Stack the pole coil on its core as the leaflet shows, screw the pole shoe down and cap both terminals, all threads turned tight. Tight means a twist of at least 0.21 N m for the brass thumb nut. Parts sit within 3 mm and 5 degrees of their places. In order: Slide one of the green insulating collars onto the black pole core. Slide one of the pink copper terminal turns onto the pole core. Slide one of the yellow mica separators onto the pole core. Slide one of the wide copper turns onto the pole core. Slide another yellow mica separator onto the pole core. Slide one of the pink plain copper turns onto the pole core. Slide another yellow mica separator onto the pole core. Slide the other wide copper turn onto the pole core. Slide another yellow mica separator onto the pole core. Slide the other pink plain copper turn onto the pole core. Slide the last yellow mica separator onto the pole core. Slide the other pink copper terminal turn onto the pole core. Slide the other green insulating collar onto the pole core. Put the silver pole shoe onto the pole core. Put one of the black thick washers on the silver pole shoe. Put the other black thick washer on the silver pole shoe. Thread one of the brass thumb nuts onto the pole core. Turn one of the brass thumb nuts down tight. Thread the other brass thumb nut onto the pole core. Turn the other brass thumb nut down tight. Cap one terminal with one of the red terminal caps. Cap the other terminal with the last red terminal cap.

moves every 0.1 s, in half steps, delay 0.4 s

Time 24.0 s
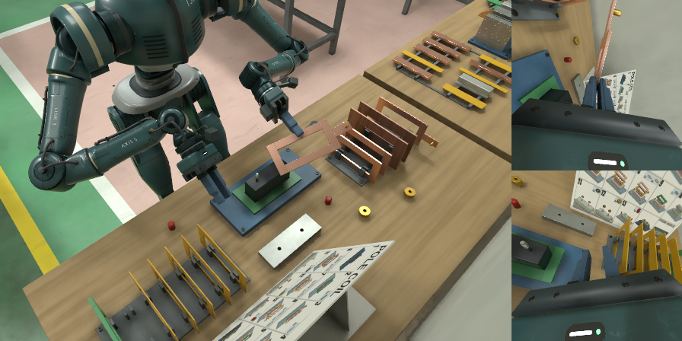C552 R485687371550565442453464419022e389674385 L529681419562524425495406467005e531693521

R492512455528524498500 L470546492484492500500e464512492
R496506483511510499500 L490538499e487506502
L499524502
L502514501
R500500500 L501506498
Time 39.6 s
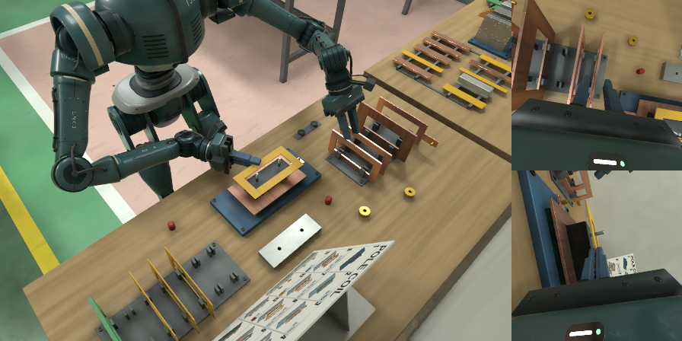C552 R508697412595501467501400500001e395680389 L572689430533587463425500434025e551669521

L500502500
hold
L502502501
hold
L500500500
hold
R499502502 L503508497
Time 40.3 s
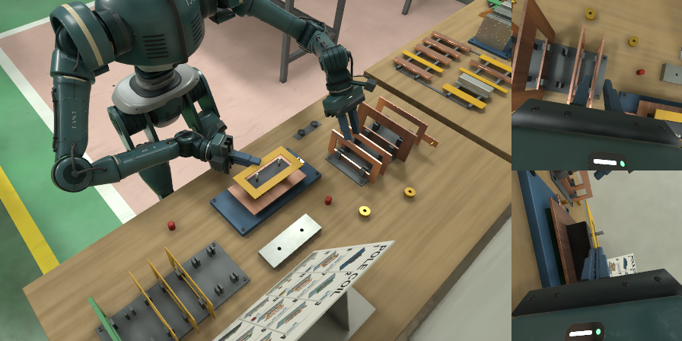C552 R508696412595501467500400500001e395680389 L572689430534587463425501434025e551669521

R496504502 L509524489
R496506502 L513534485
R498508499 L513532485
R500512500 L509524489500500500475
R499512502e503500500 L505516494
R499514502500498500500 L503508497
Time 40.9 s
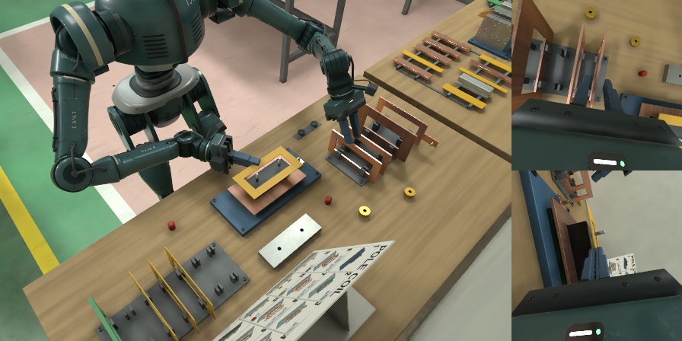C552 R507697412595501467500400500001e394680390 L574695428533587463425501434025e550670520

R500512500
R500510500
hold
hold
hold
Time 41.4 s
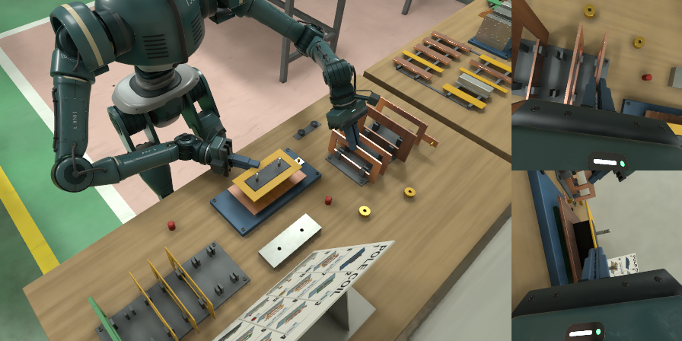C552 R507700412595500468500400500001e395681390 L575697427533587463425501434005e549671519

R500504500502500501500 L500492500
R500510500505500507500 L500482500
R500518500506500511500 L500466500
R500520500508500512514 L497450500
R500512500508500509508 L494430500498502496500
R499500502 L489422498498506490500
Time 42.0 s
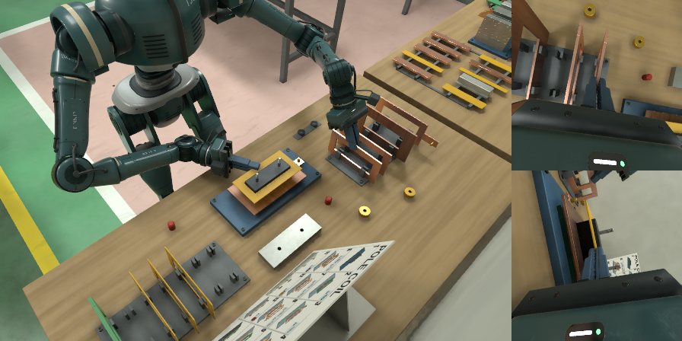C552 R507702412595503468503400498001e395681390 L575696427533587463425501434005e550671519

L467446492497520470500
R495496506 L442480487497534452500
R481494521 L428500482496540444500
R465492533500502500514 L424502481496542441500
R455486527508508499500e479506506 L419504480496544441500
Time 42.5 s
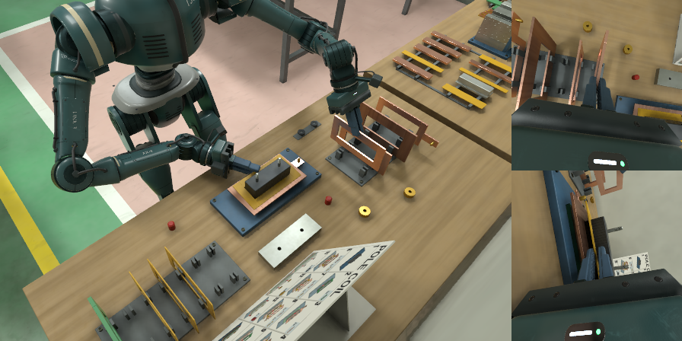C552 R507705412594511468509401493009e395680390 L572681426540582459421508439005e552666517

R451476507518514497500e473500500 L419502480496544441500
R447464469532526497500e461490495 L419502480495544439500
R444452427546538496500e455478490 L417502480495544439500
R444448403555544495500e456466483 L414504480496542438500
R445452390561548495500e459458480 L411504480496542438500
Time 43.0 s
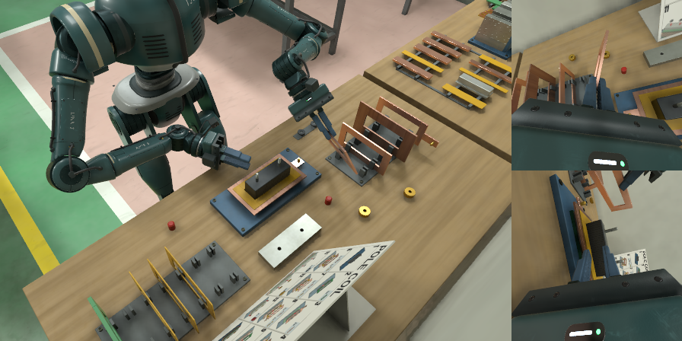C552 R497700416592514462508402483023e390681391 L549682420558548434422558475005e550671522

R449462383561550495500e463452478 L411504480495544439500
R452474383561550495500 L410502482493546438500
R456486381562550496500 L413506484495542439500e498500493
R458494381562550496500 L415510484495538442500e501498487
R458498381562550496500 L436526488496530456500
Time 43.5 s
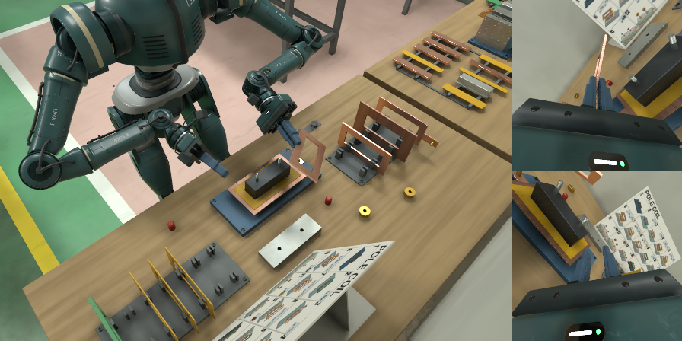C552 R483689391573534441488421440023e378671386 L527683415546518413456590495005e547676523

R459500384561548495500 L461542495497518473500
R462500386561548495500 L486542498499508489500
R463502390561548495500 L496532499
R467508404555542495500 L500520500
R474516427544534496500 L500512500
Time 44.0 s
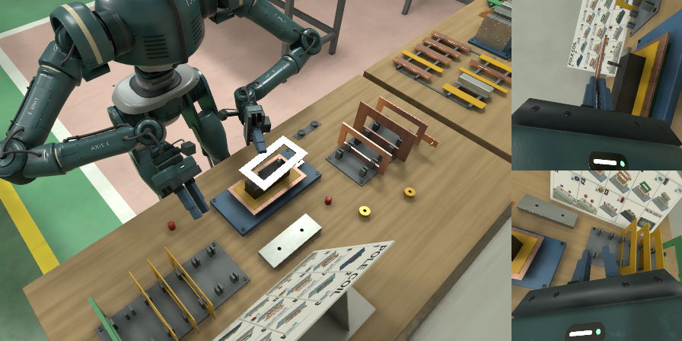C552 R471687355545570444447470420023e372660382 L508691412519499402499600499005e546677522

R486512461523518499500 L500506500
R495504488 L500504500497500497500
R500500500500500500500
hold
hold
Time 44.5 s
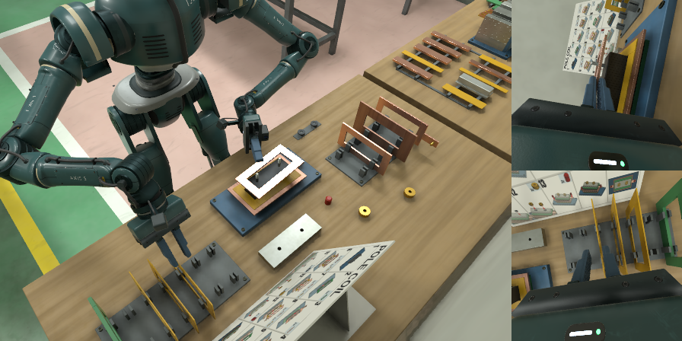C552 R464689336534586462425501434023e376657380 L508696411519500402499600500005e544680522

hold
hold
L500496500
hold
L500496500
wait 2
R505516494 L497498503497504497500
R510530485 L496498505495508496500
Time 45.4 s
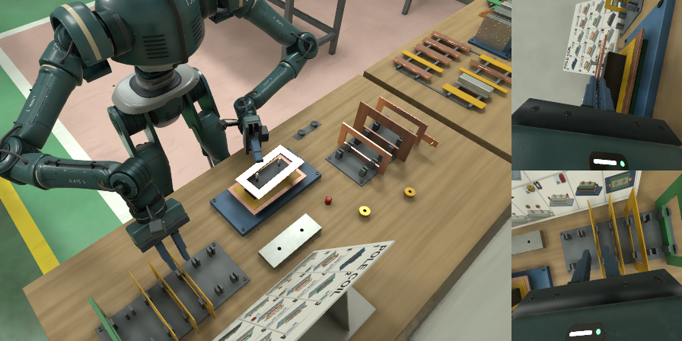C552 R464689336534586462425501434023e376657380 L508696411519499402500600499005e544680522

R513534485 L496500502497508497500
R512528486499500502477 L496498502497506497500
R508520491e510502498 L499500502
R502512494 L500504500
R500504497 L500506500
L499508502e501498496
